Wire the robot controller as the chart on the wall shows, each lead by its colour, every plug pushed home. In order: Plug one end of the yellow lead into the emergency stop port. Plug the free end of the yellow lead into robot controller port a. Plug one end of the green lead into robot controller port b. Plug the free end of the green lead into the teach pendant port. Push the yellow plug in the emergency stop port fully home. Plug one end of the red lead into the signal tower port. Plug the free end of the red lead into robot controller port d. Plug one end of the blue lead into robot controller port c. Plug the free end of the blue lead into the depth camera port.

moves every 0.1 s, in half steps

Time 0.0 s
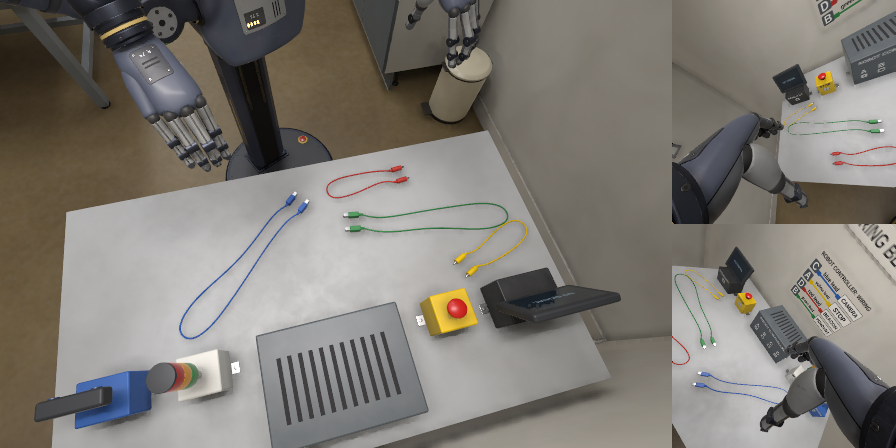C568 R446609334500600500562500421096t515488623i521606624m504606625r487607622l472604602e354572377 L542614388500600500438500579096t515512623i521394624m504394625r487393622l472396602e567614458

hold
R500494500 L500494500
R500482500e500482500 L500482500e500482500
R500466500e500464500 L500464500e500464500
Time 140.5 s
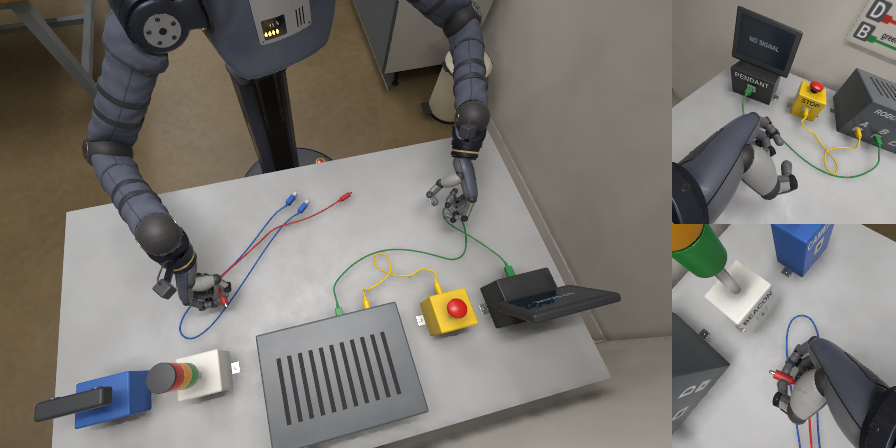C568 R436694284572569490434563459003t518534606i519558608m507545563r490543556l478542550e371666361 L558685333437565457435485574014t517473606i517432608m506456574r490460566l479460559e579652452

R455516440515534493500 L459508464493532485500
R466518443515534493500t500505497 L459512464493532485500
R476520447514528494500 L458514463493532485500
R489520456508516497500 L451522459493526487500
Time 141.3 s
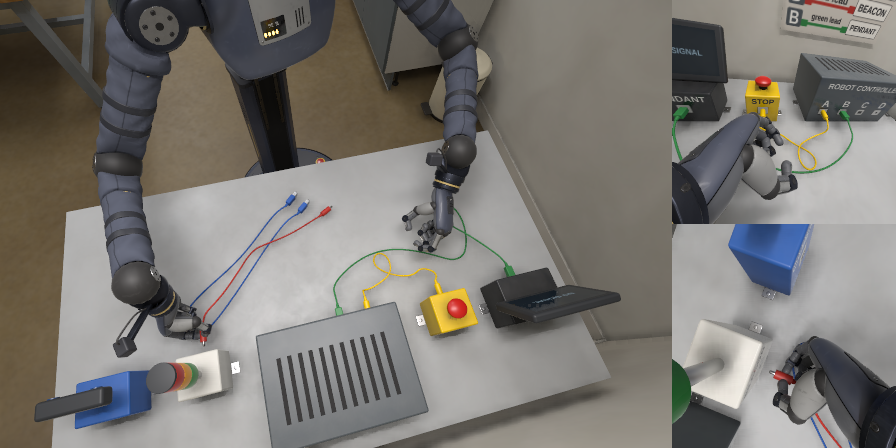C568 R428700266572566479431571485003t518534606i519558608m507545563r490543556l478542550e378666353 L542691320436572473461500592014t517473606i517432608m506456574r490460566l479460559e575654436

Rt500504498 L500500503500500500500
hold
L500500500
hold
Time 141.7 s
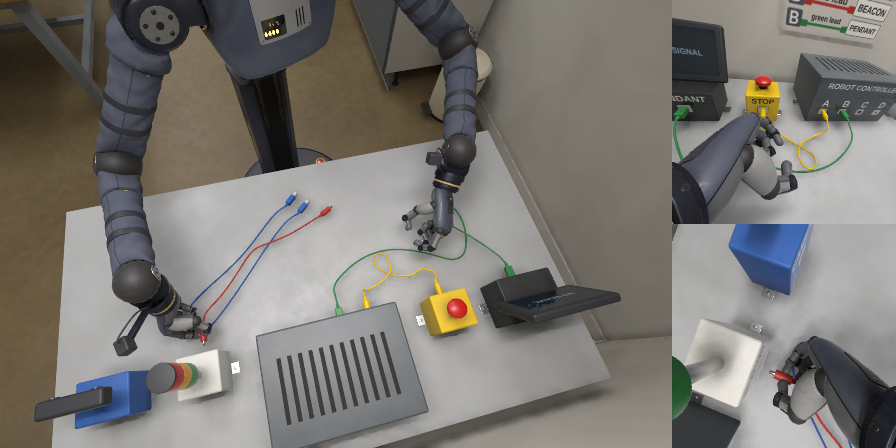C568 R428700267572566479431570485003t518534606i519558608m507545563r490543556l478542550e378666353 L542691320436572473461500592014t517473606i517432608m506456574r490460566l479460559e575654436

hold
hold
hold
R501500490506496500500
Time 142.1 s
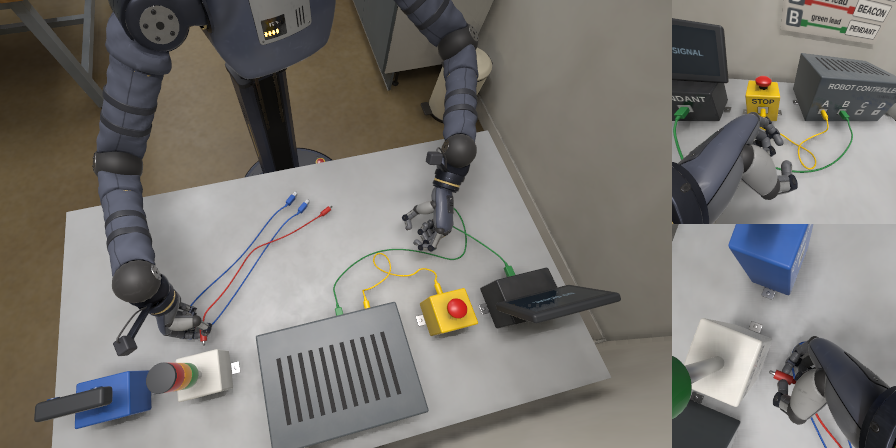C568 R428700267572566479431570485003t518534606i519558608m507545563r490543556l478542550e378666353 L542691320436572473461500592014t517473606i517432608m506456574r490460566l479460559e575654436

R502500480508494500500
R504500482
R503500489
R501498493
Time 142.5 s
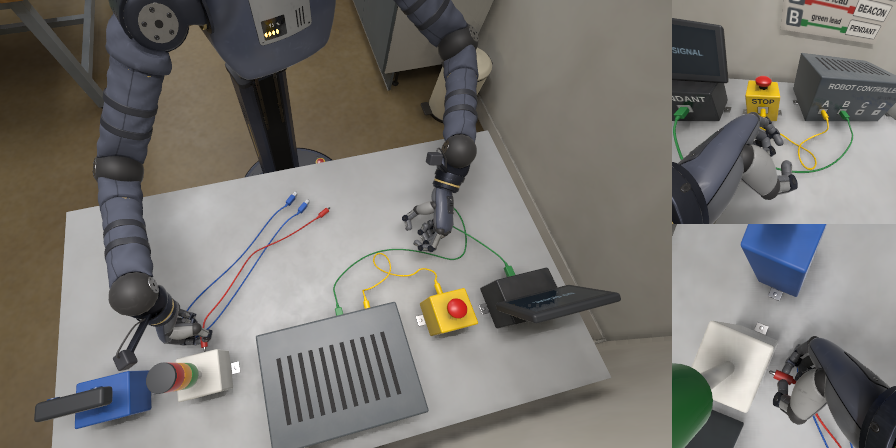C568 R429700264572567483431571486003t518534606i519558608m507545563r490543556l478542550e381665349 L542691320436572473461500592014t517473606i517432608m506456574r490460566l479460559e575654436

R500498494
R501500496
R503502494
R501500493
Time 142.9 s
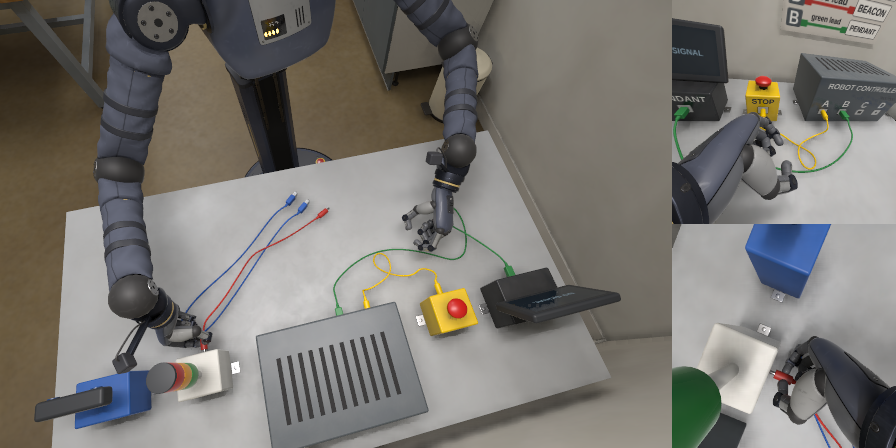C568 R429700262572567483431571486003t518534606i519558608m507545563r490543556l478542550e381664348 L542691320436572473461500592014t517473606i517432608m506456574r490460566l479460559e575654436

R501498493
Rt501506498i501494497
Rt501507497i501492496
Rt502508496i502491495
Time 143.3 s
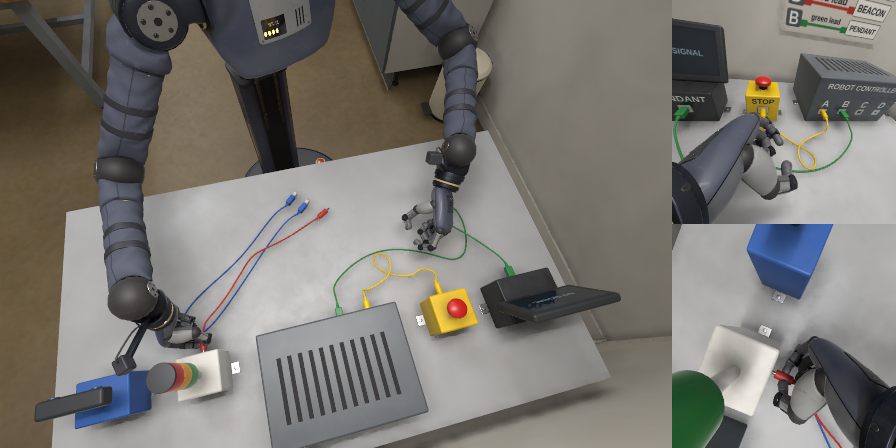C568 R429700262572567483431571486002t517534606i518558607m507545563r490543556l478542550e382664347 L542691320436572473461500592014t517473606i517432608m506456574r490460566l479460559e575654436

Rt502509495i502490494
R501500496t502513494i503488493
R501500493t502515492i503486491
R500498489t502516492i503485491
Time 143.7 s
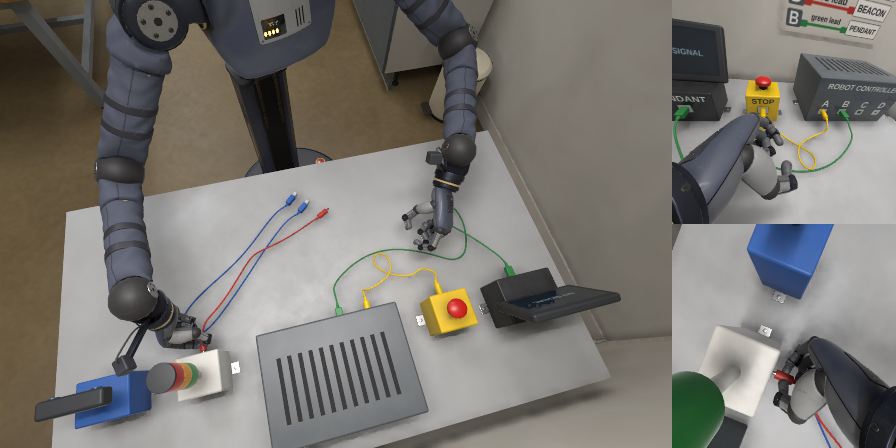C568 R429700262572567483431571486002t517535605i518557607m507545563r490543556l478542550e382664347 L542691320436572473461500592014t517473606i517432608m506456574r490460566l479460559e575654436

R502498486i503484491
R507498484
R504498482
R500498480
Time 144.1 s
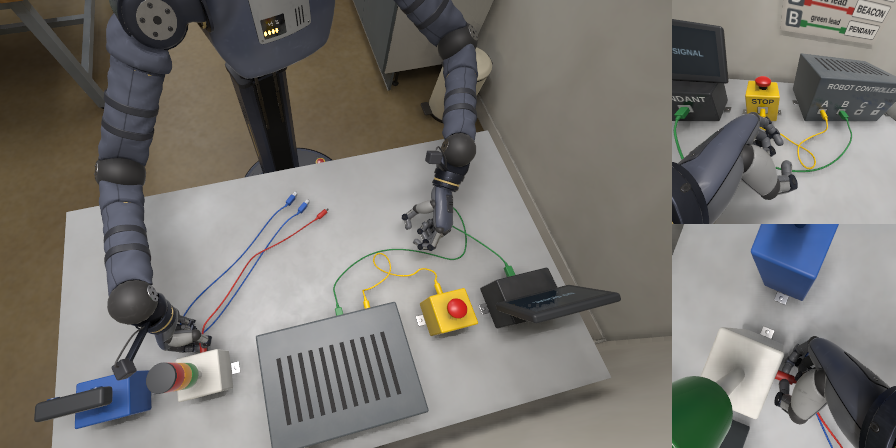C568 R429701260572567483431571486001t516535606i519557608m507545563r490543556l478542550e383664346 L542690321436572473461500592014t517473606i517432608m506456574r490460566l479460559e575654436

R504500482
R505500483
R505498483
R505496483
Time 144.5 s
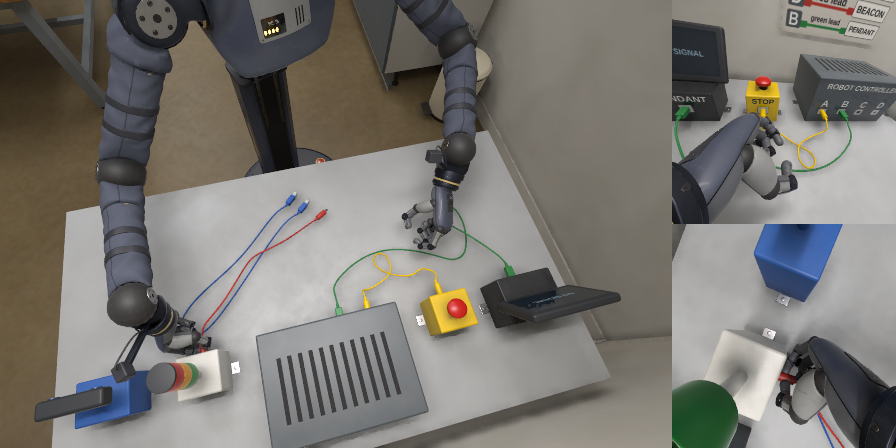C568 R429701259572567483431571486001t515535605i519557608m507545563r490543556l478542550e384664345 L542690321436572472461501592014t517473606i517432608m506456574r490460566l479460559e575654436

R504496484
hold
hold
R504496484
R503498489t503508496i501491495
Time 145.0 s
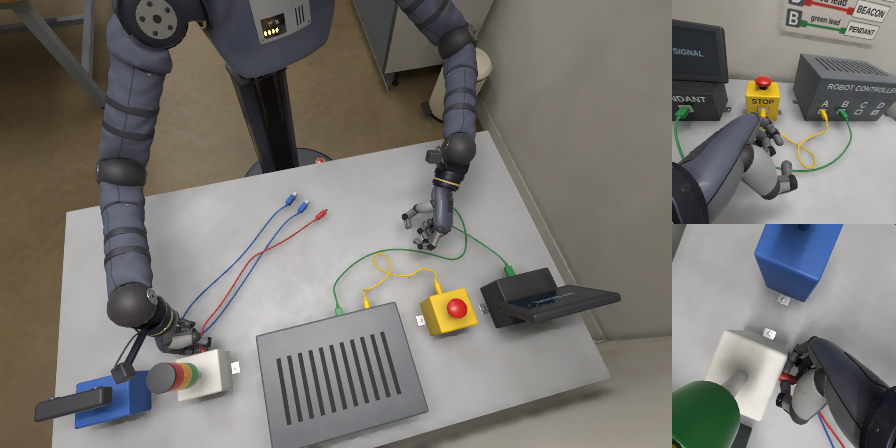C568 R429700259572567483431571487001t514535605i519557608m507545563r490543556l478542550e384663345 L542690321436572472461500592014t517473606i517432608m506456574r490460566l479460559e575654436

R501500493500500500500t501500500i500499500
R501500496t500498500i500501500
Rt500497500i500503500
R500502503t500496500i500503500
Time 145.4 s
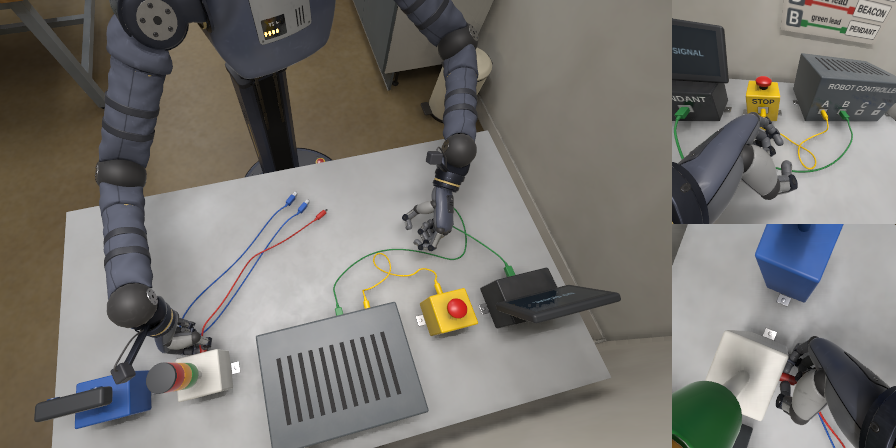C568 R429700259572567483431571487004t514533605i519559608m507545563r490543556l478542550e384663345 L542691320436572473461500592014t517473606i517432608m506456574r490460566l479460559e575654436

R498500517t500492501i499509499m500499503r500499502l500499501
R497498530t502492502m500499506r500496504l501498505
R497498530t503496501i499505500r500499505l500499504
R498500523m500500506r500499503l501498506
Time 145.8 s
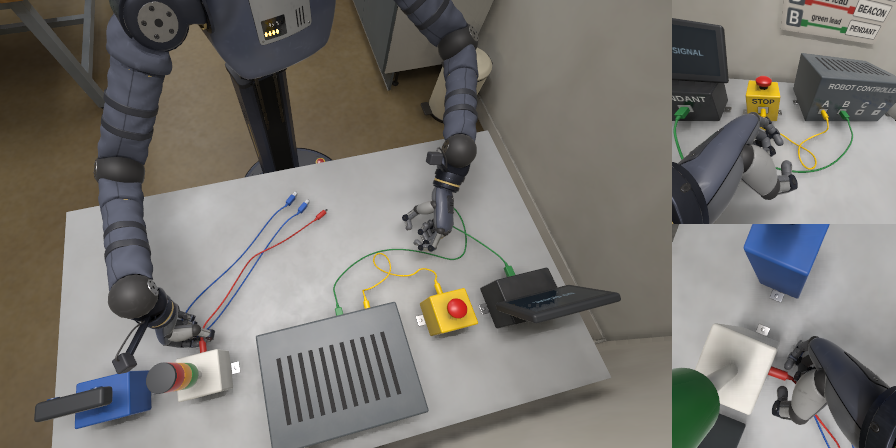C568 R428700263572567483431571486016t515525607i518568607m507544568r490541559l478540554e381665348 L542691320436572473461500592014t517473606i517432608m506456574r490460566l479460559e575654436

Rm500500505r500501505
Rm500499505l501499504
hold
Rr500500502
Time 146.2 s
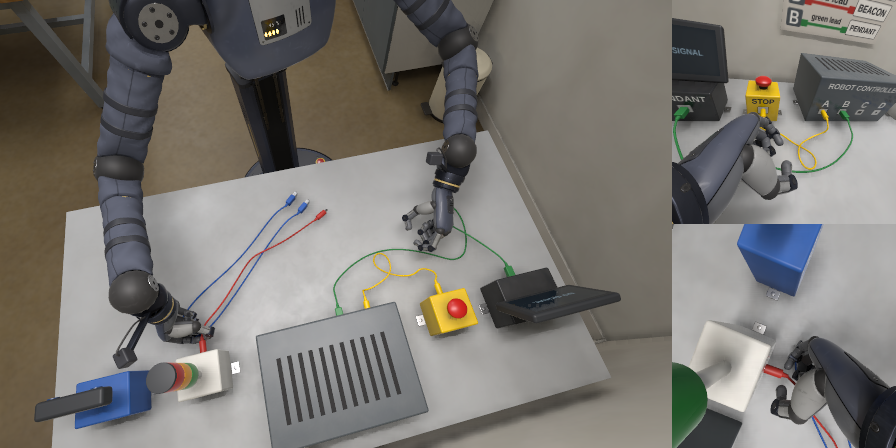C568 R428700265572567483431571487015t517526607i518568608m507543574r490541564l479539559e380665350 L542691320436572473461500592014t517473606i517432608m506456574r490460566l479460559e575654436

Rl500500501
Rr500499501
R500502500r500499501
hold
R493494504e487492499
